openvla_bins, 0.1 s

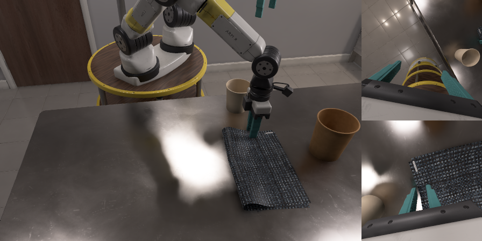R 243 35 975, 0 76 65, 7 64 -76, 26. L 323 -422 1084, 0 76 65, -60 52 -61, 110. Camera 1577, -1 -76 -65

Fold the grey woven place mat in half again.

128 123 124 128 128 128 60 128 128 128 128 128 128 255
